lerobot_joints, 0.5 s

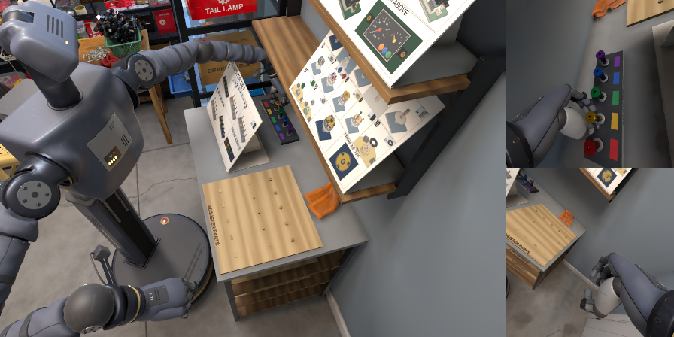R joints 37 77 -19 122 92 -74 -2, 442 -300 351, 0 0 -100, 76 65 0, 11, tips 17 28 107, 17 66 108, 6 43 74, -10 40 66, -21 39 60. L joints 30 71 -47 38 122 -56 -74, 418 694 69, -13 5 -99, -94 32 14, 21, tips 15 -28 124, 23 -62 125, 7 -66 126, -10 -43 57, -22 -42 52. Torso joints 789. Base. Camera 661 -401 1082, -19 55 -81, 95 31 -1
{"right_j1.pos": 36.8, "right_j2.pos": 77.1, "right_j3.pos": -19.3, "right_j4.pos": 122.2, "right_j5.pos": 92.2, "right_j6.pos": -73.9, "right_j7.pos": -1.7, "right_grip.pos": 12, "right_thumb_x.pos": 17.0, "right_thumb_y.pos": 28.3, "right_thumb_z.pos": 106.6, "right_index_x.pos": 17.3, "right_index_y.pos": 65.9, "right_index_z.pos": 108.3, "right_middle_x.pos": 6.4, "right_middle_y.pos": 43.3, "right_middle_z.pos": 73.9, "right_ring_x.pos": -9.6, "right_ring_y.pos": 40.1, "right_ring_z.pos": 65.7, "right_little_x.pos": -20.9, "right_little_y.pos": 39.0, "right_little_z.pos": 59.6, "left_j1.pos": 30.4, "left_j2.pos": 71.1, "left_j3.pos": -46.8, "left_j4.pos": 38.2, "left_j5.pos": 121.5, "left_j6.pos": -56.0, "left_j7.pos": -73.7, "left_grip.pos": 22, "left_thumb_x.pos": 15.3, "left_thumb_y.pos": -28.2, "left_thumb_z.pos": 124.5, "left_index_x.pos": 23.2, "left_index_y.pos": -62.5, "left_index_z.pos": 124.9, "left_middle_x.pos": 6.5, "left_middle_y.pos": -66.0, "left_middle_z.pos": 125.5, "left_ring_x.pos": -10.1, "left_ring_y.pos": -42.6, "left_ring_z.pos": 56.6, "left_little_x.pos": -22.1, "left_little_y.pos": -42.0, "left_little_z.pos": 51.7, "t1.pos": 788.7, "forward.pos": 0.0, "left.pos": 0.0, "turn_left.pos": 0.0}

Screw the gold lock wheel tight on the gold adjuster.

{"right_j1.pos": 36.9, "right_j2.pos": 76.9, "right_j3.pos": -19.3, "right_j4.pos": 122.2, "right_j5.pos": 92.1, "right_j6.pos": -74.0, "right_j7.pos": -1.6, "right_grip.pos": 12, "right_thumb_x.pos": 17.0, "right_thumb_y.pos": 28.4, "right_thumb_z.pos": 106.6, "right_index_x.pos": 17.1, "right_index_y.pos": 65.8, "right_index_z.pos": 108.2, "right_middle_x.pos": 6.4, "right_middle_y.pos": 43.4, "right_middle_z.pos": 73.1, "right_ring_x.pos": -9.6, "right_ring_y.pos": 40.0, "right_ring_z.pos": 65.7, "right_little_x.pos": -21.3, "right_little_y.pos": 39.1, "right_little_z.pos": 58.9, "left_j1.pos": 24.9, "left_j2.pos": 82.0, "left_j3.pos": -55.4, "left_j4.pos": 61.3, "left_j5.pos": 104.6, "left_j6.pos": -31.4, "left_j7.pos": -10.2, "left_grip.pos": 30, "left_thumb_x.pos": 15.3, "left_thumb_y.pos": -24.8, "left_thumb_z.pos": 124.2, "left_index_x.pos": 23.3, "left_index_y.pos": -68.2, "left_index_z.pos": 124.9, "left_middle_x.pos": 6.5, "left_middle_y.pos": -69.0, "left_middle_z.pos": 125.4, "left_ring_x.pos": -10.0, "left_ring_y.pos": -40.5, "left_ring_z.pos": 60.7, "left_little_x.pos": -21.6, "left_little_y.pos": -40.5, "left_little_z.pos": 54.2, "t1.pos": 788.6, "forward.pos": 0.0, "left.pos": 0.1, "turn_left.pos": 0.0}
